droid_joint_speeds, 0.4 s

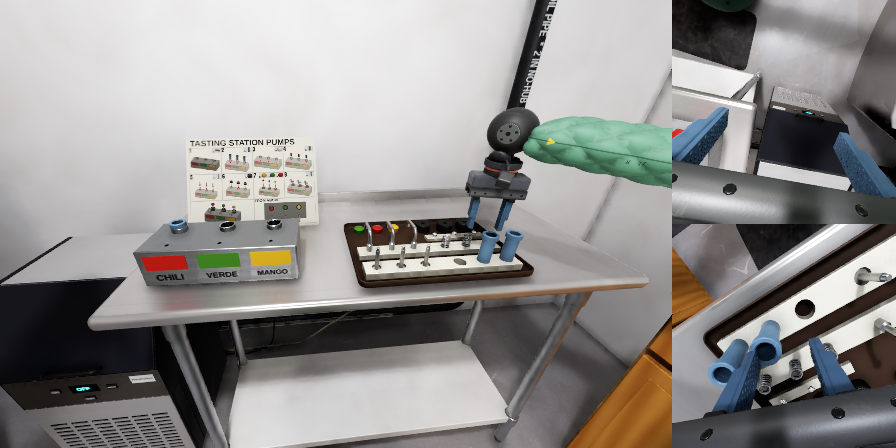R joints 122 69 -109 114 -76 95 -119, 660 -418 1058, 0 0 -100, 31 95 0, 51. L joints 18 113 6 121 122 -98 31, 485 514 1201, 0 0 -100, 0 100 0, 110. Torso joints 555. Base. Head -6 27. Camera 149 -10 1343, 88 -9 -46, -10 -99 0

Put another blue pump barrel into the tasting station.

[-0.01, 0.07, 0.02, -0.03, -0.02, 0.03, -0.09, 0.53, 0.00, 0.00, 0.00, 0.00, 0.00, 0.00, 0.00, 0.00, 0.000, 0.000, 0.000, 0.000, 0.00, 0.00]
